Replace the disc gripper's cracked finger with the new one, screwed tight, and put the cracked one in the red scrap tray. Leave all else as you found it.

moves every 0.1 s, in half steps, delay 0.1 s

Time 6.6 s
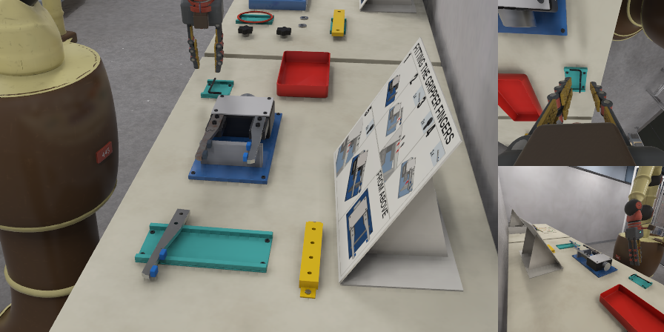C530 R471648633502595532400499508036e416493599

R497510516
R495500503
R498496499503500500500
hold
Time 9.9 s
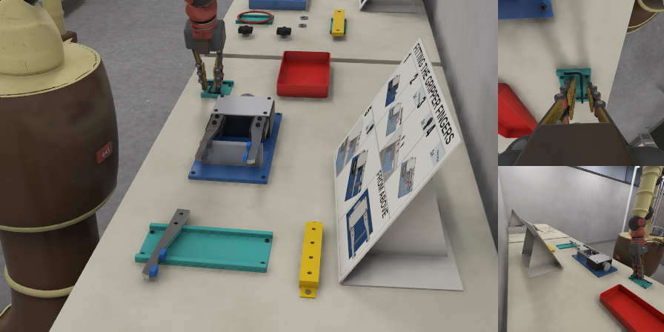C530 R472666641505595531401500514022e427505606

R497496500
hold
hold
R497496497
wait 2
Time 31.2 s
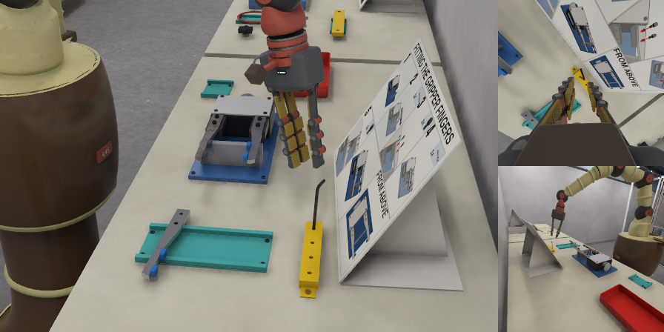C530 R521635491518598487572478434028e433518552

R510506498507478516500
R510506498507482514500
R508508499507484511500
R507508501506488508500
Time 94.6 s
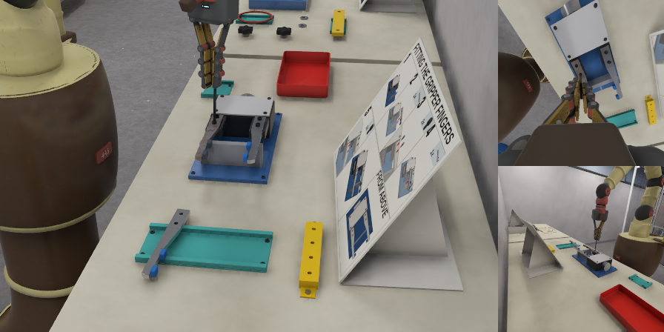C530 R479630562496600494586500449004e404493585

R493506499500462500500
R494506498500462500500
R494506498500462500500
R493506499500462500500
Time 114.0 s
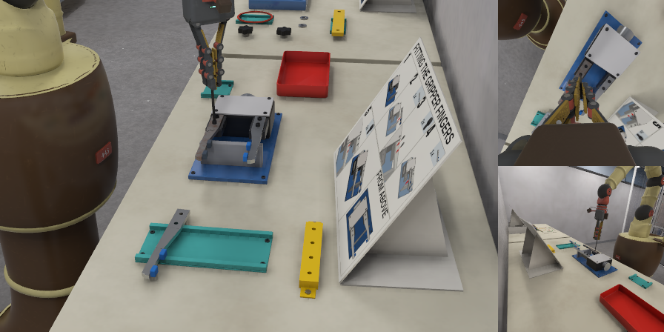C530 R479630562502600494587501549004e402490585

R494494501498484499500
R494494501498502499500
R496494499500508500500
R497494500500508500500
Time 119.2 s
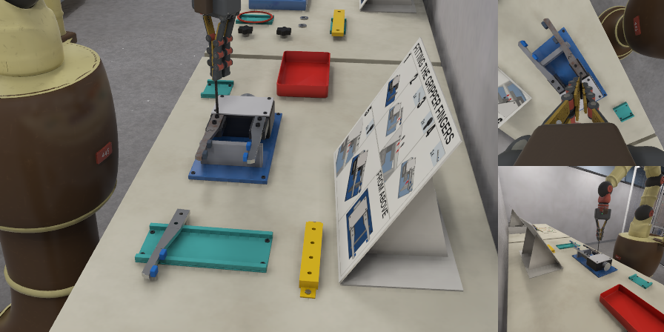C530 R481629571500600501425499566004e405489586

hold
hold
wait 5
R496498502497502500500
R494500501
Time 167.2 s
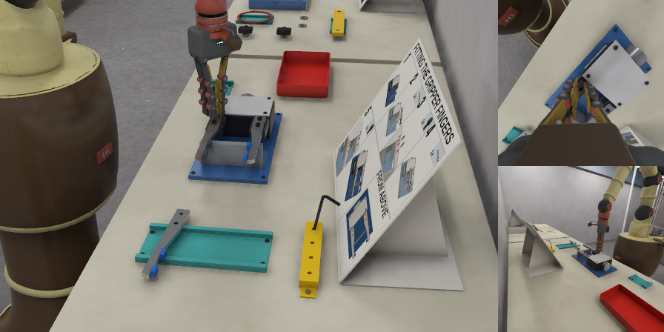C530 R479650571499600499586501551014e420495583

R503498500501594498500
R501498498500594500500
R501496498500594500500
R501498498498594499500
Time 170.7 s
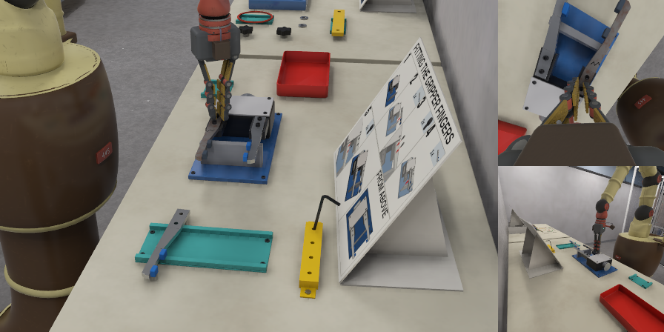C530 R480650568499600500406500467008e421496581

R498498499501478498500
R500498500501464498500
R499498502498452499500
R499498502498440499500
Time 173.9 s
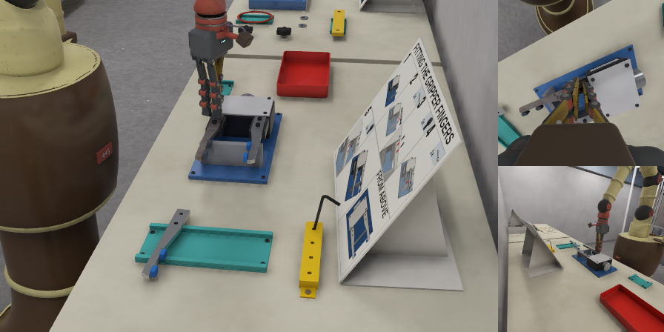C530 R478650570500600499548501588008e420495582

hold
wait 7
R497496497500500500506
hold
hold
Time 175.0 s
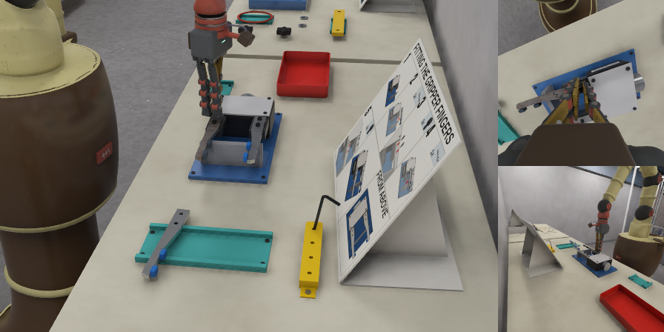C530 R478650570500600499544501590007e420495582

hold
hold
hold
hold
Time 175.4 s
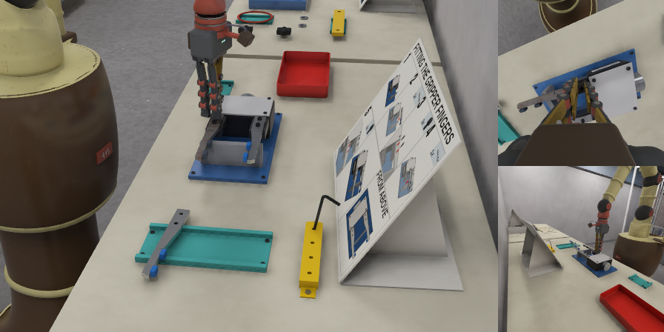C530 R478650570500600499544501590014e420495582

hold
R497496500500508500500
R499496502500520500500
R499496502500536500500
R499498502500554500500
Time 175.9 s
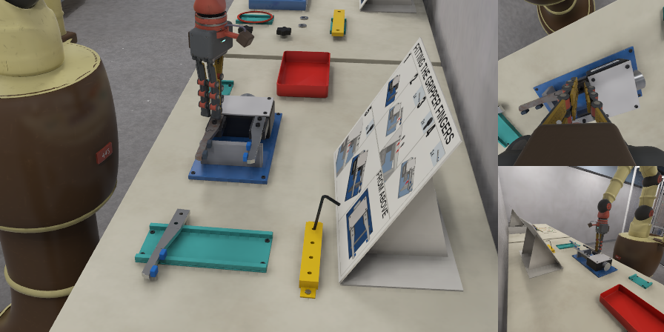C530 R478650570499600499551501586014e420495582

R500498503498570499500
R500496503498582499500
R502496501501590498500
R503496500501594498500
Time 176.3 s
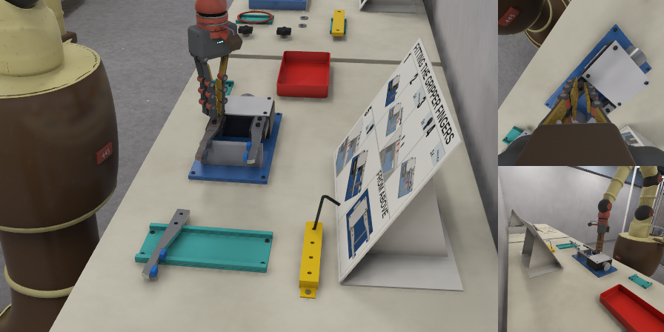C530 R479650571499600499585501552014e420495583

R503498500500596500500
R501498498500594500500
R501498498500594500500
R503496497500594500500
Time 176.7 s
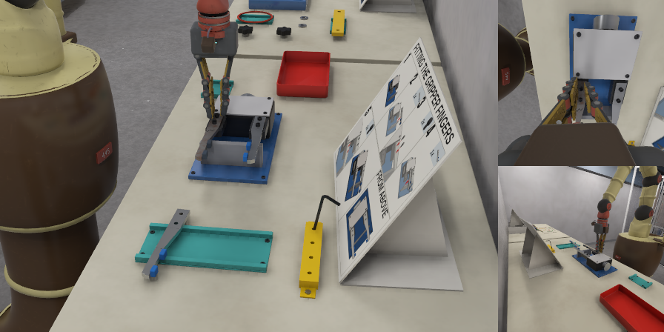C530 R480650571499600500599501484014e420495583

R503496497500594500500
R501498496500594500500
R499498494500594500500
R499498494498594499500
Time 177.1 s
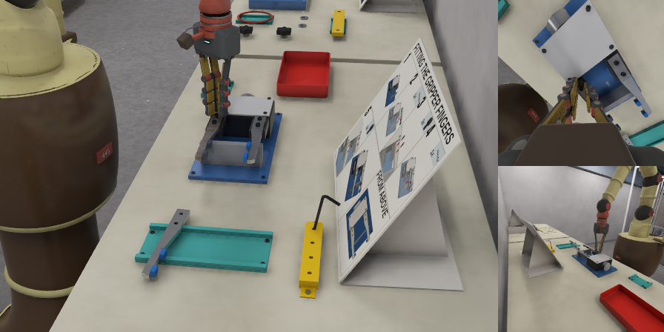C530 R481650571499600500565501424014e421496582

R498498493498594499500
R497498495500594500500
R497496495500594500500
R498496493500594500500
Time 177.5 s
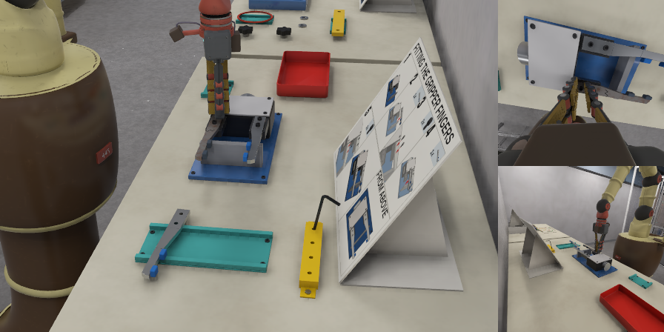C530 R481650570499600500500500400014e421496582

R497498495500594500500
R497498495500594500500
R495498496498588499500
R494496498500578497500
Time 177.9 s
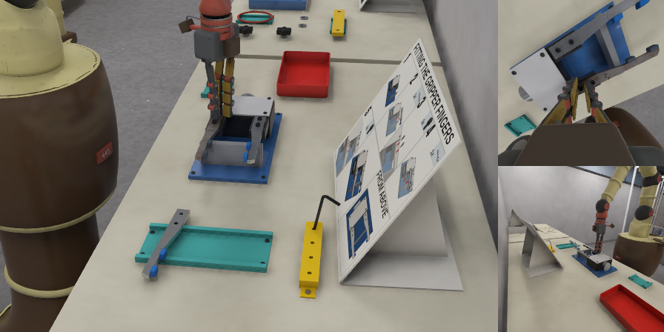C530 R481650569499600500436500423014e421496582

R494496498501562498500
R495496496500546500500
R497498497500528500500
hold
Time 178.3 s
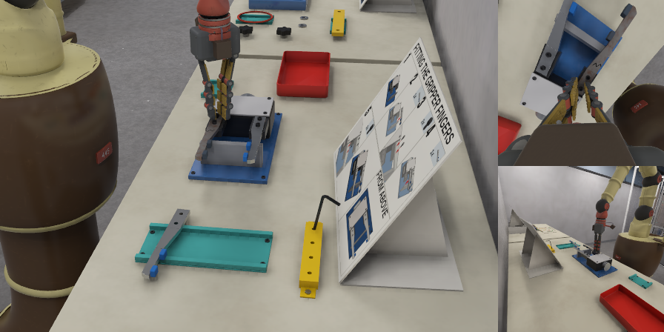C530 R480650568500600500408500462014e421496581

R497498500500502500500
hold
hold
hold
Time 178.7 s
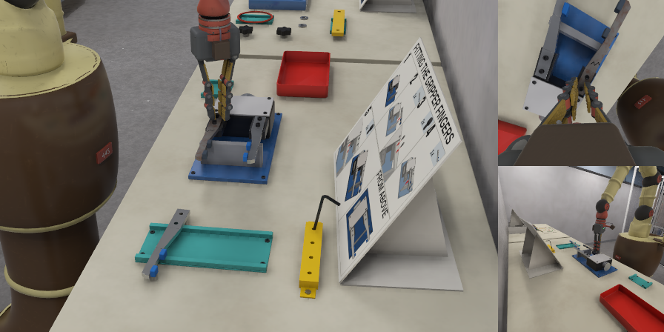C530 R480650569500600500406500467014e421496581

hold
R498496499500500500494
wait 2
R496498499
hold
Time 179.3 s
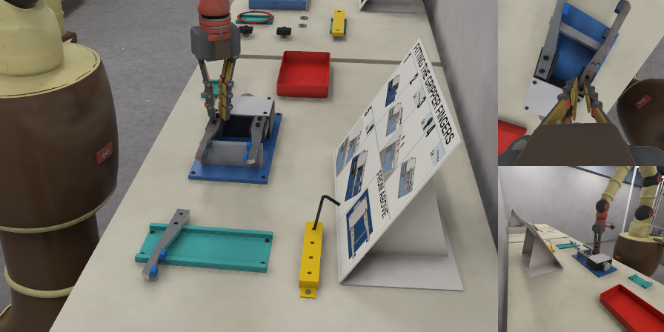C530 R480650568500600500406500467013e421496581

hold
hold
hold
R498498499500500500497
hold
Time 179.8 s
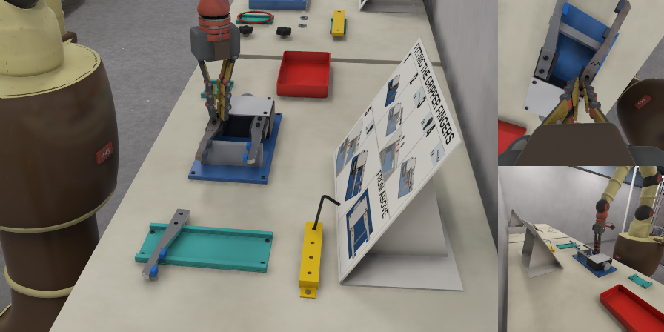C530 R480650568500600500406500467009e421496581

R498498499500498500500
R498496499500488500500
R498496499501478498500
R500496500501464498500
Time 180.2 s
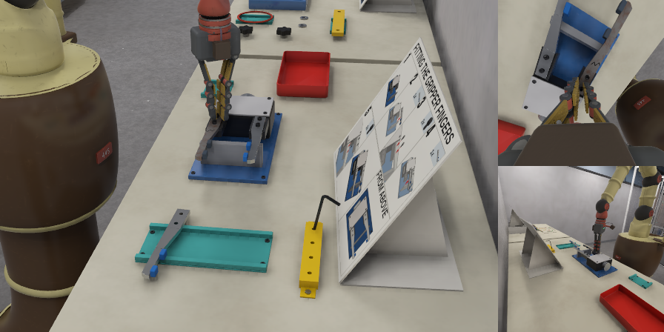C530 R480650568499600500407500463008e421496581

R500496500500452500500
R500496500500440500500
R500496500500432500500
R499496502500428500500
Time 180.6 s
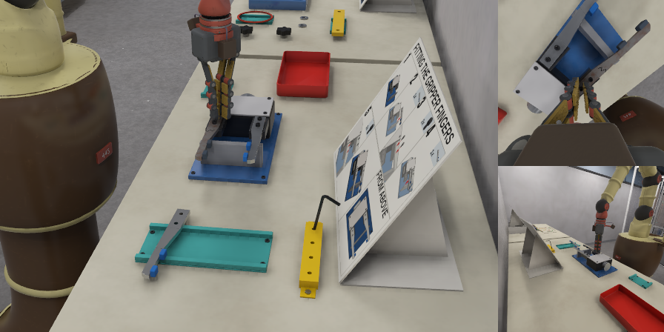C530 R480650569500600500425500434008e421496581

R499496502500426500500
R497496503500426500500
R497496503500426500500
R497496503500426500500
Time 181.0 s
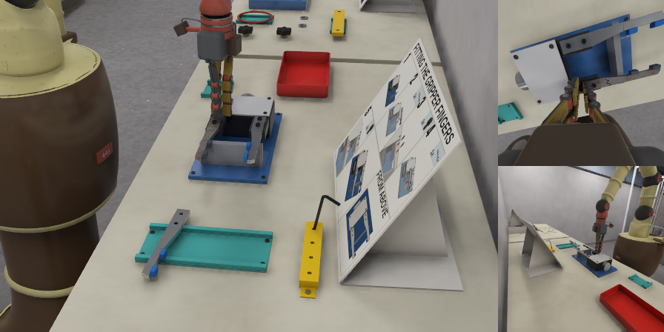C530 R481650569499600500470500405008e421496582

R496496502500426500500
R495498503500426500500
R496498502502426501500
R495498503502426501500
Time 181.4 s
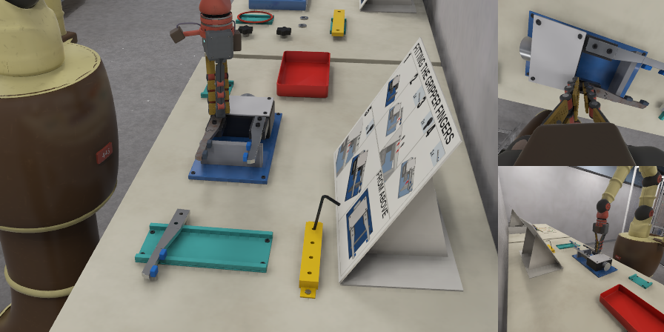C530 R481650570500600500525500403008e421496582

R493498502500426500500
R493498502500426500500
R493498502500426500500
R493498502500426500500
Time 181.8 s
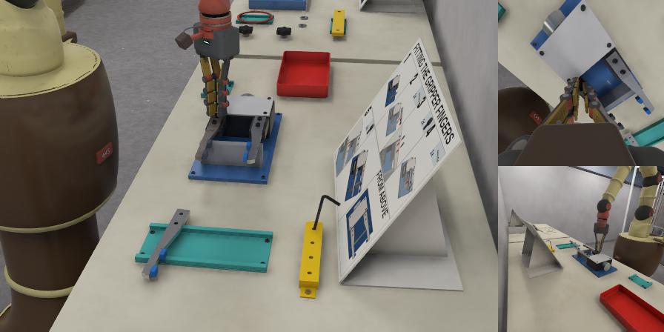C530 R480650571500600500572500431008e421496583

R493498502502426501500
R494498501502426501500
R493498499500426500500
R494498498500426500500
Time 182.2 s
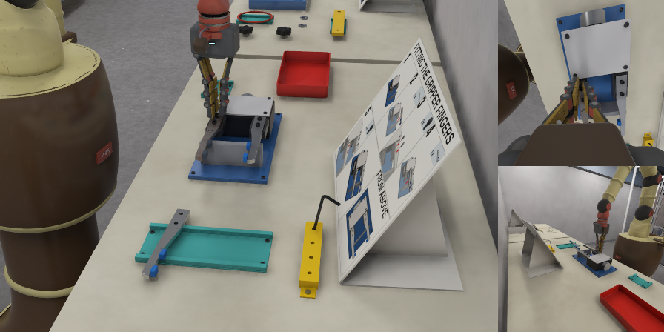C530 R480650571499600500598501480008e420495583

R494496498500426500500
R494496498500426500500
R494496498500426500500
R495494496500426500500
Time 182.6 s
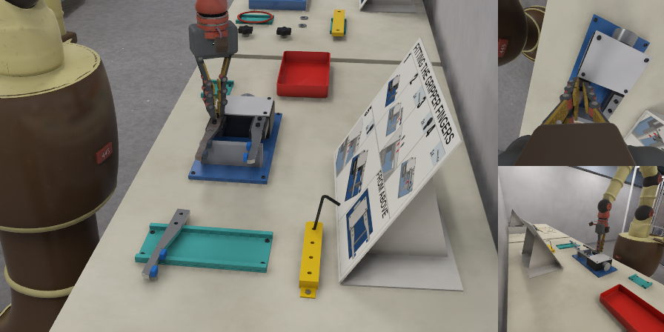C530 R479650571500600500594501534008e420495583

R495494496500428500500
R495494496500436500500
R495492496500446500500
R497492497500458500500
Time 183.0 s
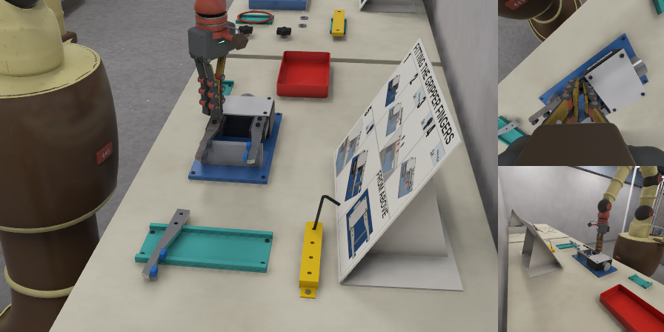C530 R478650571500600499564501577008e420495583

R497492497500470500500
hold
R498492499498496499500
hold
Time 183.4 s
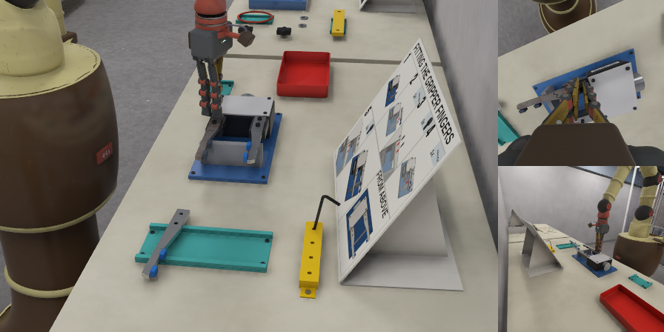C530 R478650570499600499545501589008e419495582

hold
hold
R498492499501500498500
hold
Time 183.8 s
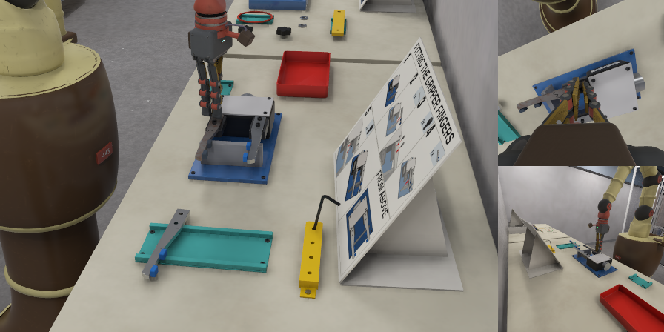C530 R478650570500600499545501590008e419495583

hold
hold
R497496500
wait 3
R498498499
hold
hold
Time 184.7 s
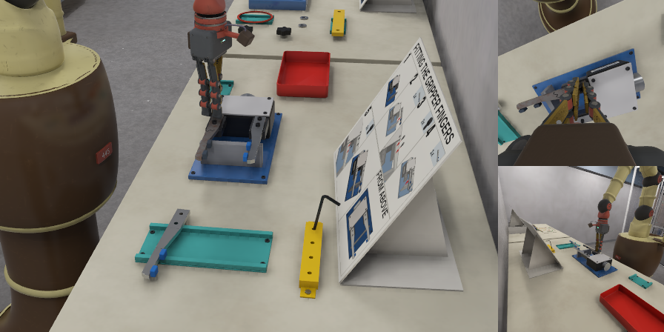C530 R478650570500600499545501590008e419495582

hold
R498498499500500500506
hold
hold
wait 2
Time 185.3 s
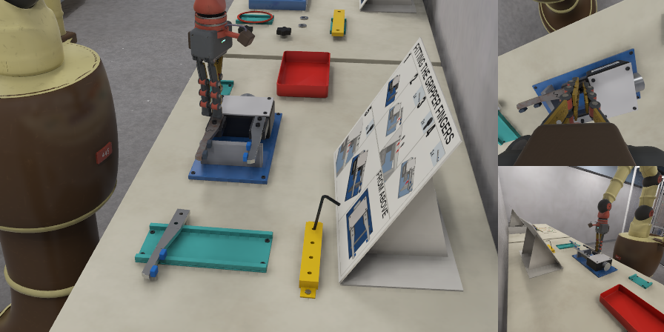C530 R478650570500600499545501590010e420495582

hold
hold
R496496499
R497496500500504500500
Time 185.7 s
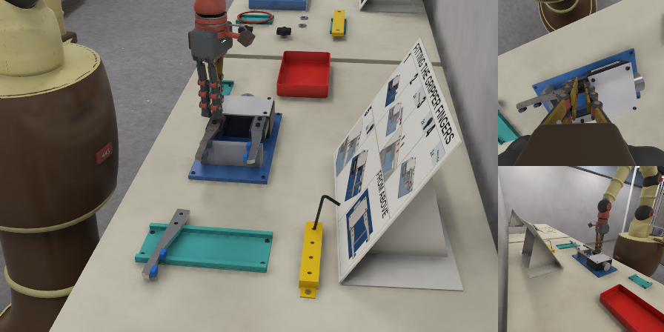C530 R478650570500600499545501590014e420495582

R497494500500514500500
R498492499500530500500
R498494499500548500500
R499496502500562500500
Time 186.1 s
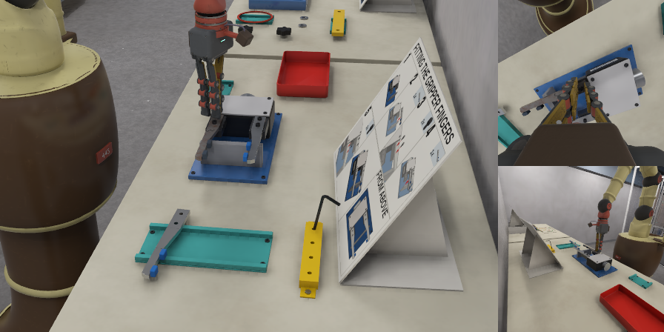C530 R478649571500600499554501584014e419495583

R500498503500578500500
R502498501500588500500
R502498501498592499500
R502496501498594499500
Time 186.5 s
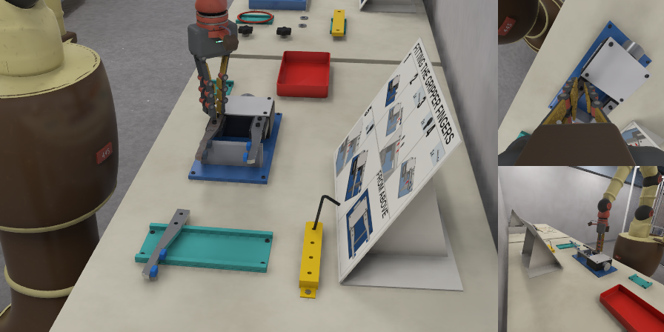C530 R479649571499600499587501550014e420495583

R502496501500594500500
R501498498501594498500
R503498497500594500500
R503496497500594500500
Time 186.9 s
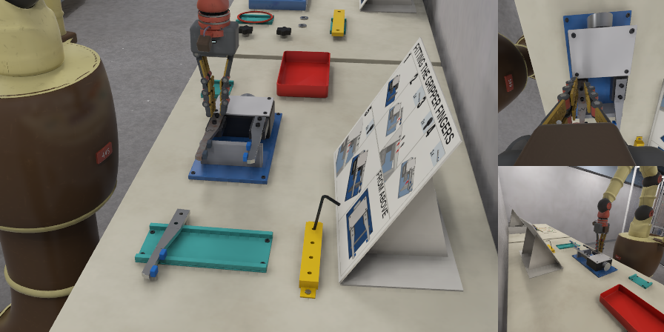C530 R480650571499600500597501474014e420495583

R503496497500594500500
R501498496498596499500
R499498494498596499500
R499498494500594500500
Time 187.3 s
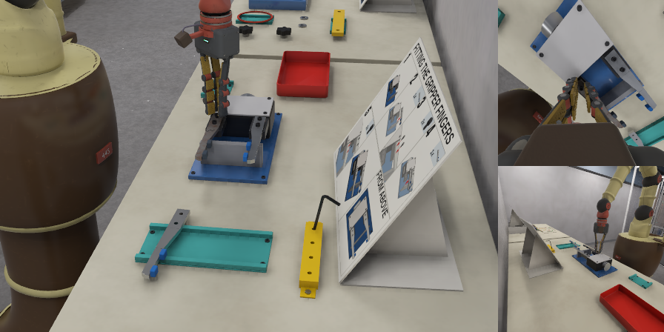C530 R481650571499600500556500417014e421495583

R498498493501594498500
R498498493500594500500
R497498495500594500500
R498496496500594500500
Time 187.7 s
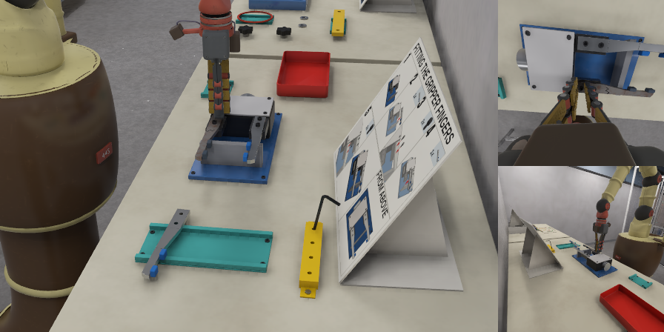C530 R481650570499600500490500401014e421496582

R495498496500594500500
R494498495498592499500
R493498496498582499500
R494496498500568500500
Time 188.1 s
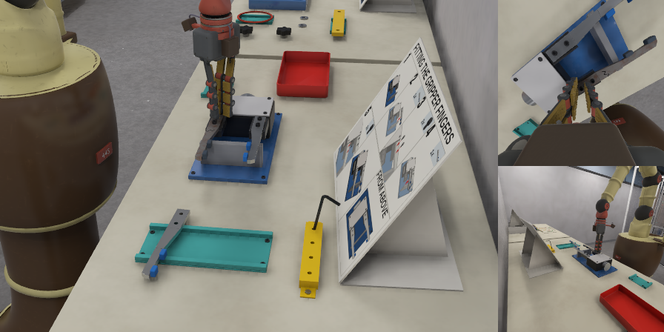C530 R480650569499600500428500431014e421496582

R495496496501550498500
R497498497501534498500
R496498499500518500500
hold
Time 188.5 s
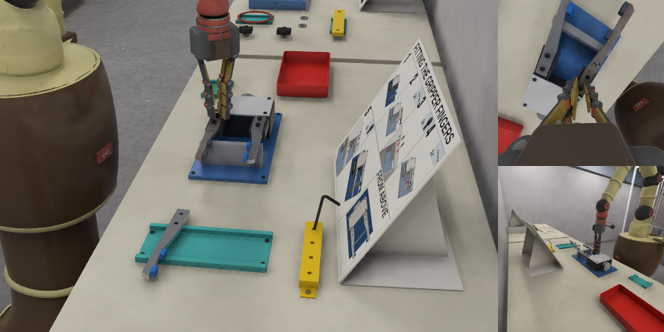C530 R480650569500600500408500462014e420496581

hold
hold
R498496499
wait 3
R498498499
R498498499500500500494
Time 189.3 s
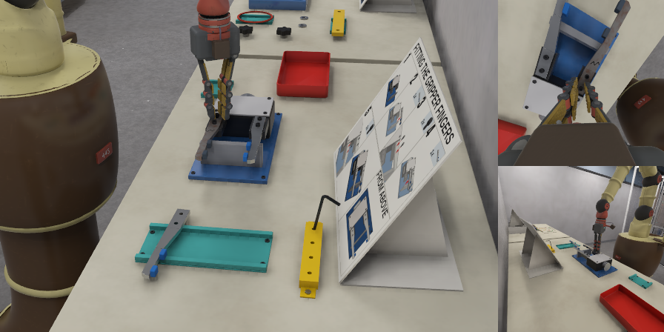C530 R480650569500600500406500466014e420496582

hold
R498498499
hold
hold
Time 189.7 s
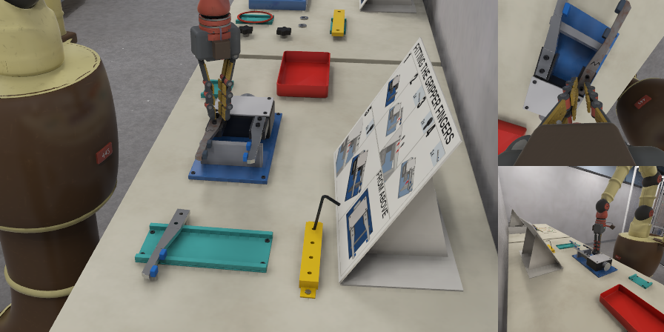C530 R480650569500600500406500466011e421496581

hold
hold
R498496499500500500497
hold
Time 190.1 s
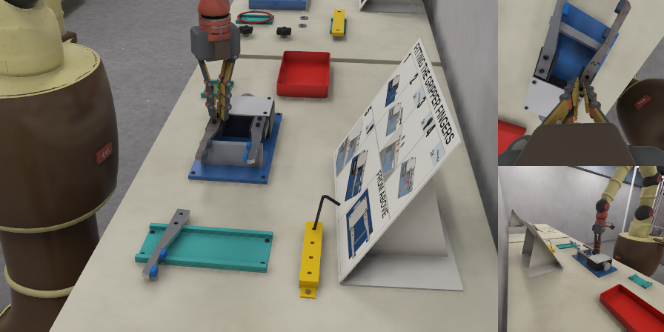C530 R480650569500600500406500466009e421496581

hold
R497496497501498498500
R497496497501490498500
R498496499500478500500
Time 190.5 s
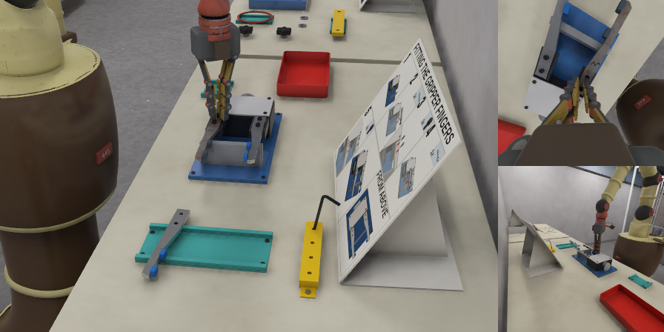C530 R480650568500600501406500465008e421496581

R498496499500464500500
R500496500500452500500
R500498500500440500500
R502498501500430500500
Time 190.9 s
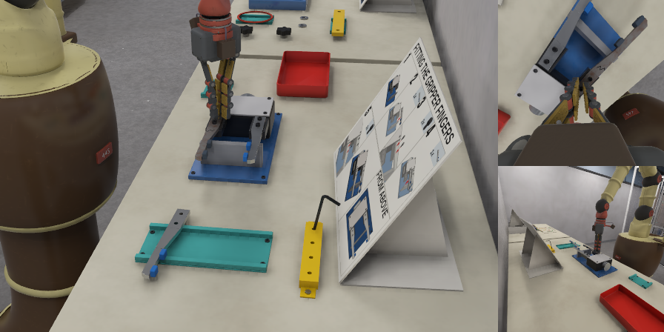C530 R480650569499600500421500439008e421496581

R500498503500426500500
R499496502500426500500
R499496502501426498500
R499496502501426498500
